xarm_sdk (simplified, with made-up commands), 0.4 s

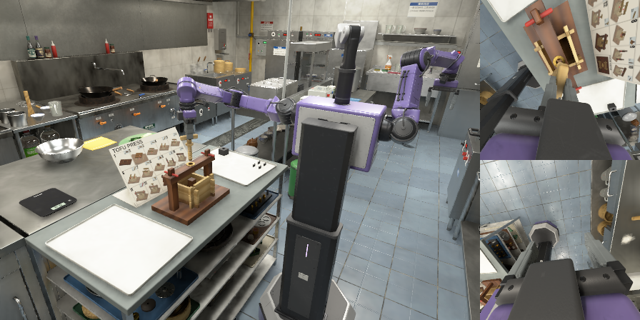R 527 -363 459, 0 0 -100, 0 -100 0, 94. L -263 570 346, 0 0 -100, 58 82 0, 17. Base. Camera -1225 -269 805, 78 46 -42, 52 -86 2
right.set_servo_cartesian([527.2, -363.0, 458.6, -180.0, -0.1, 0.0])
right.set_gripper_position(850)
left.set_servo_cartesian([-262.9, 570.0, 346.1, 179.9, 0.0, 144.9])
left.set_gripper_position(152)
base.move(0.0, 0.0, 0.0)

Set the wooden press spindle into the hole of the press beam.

right.set_servo_cartesian([528.2, -363.2, 458.0, -180.0, 0.0, 0.0])
left.set_servo_cartesian([-265.1, 568.4, 340.8, 180.0, 0.0, 144.4])
left.set_gripper_position(0)
base.move(0.1, 0.0, 0.0)
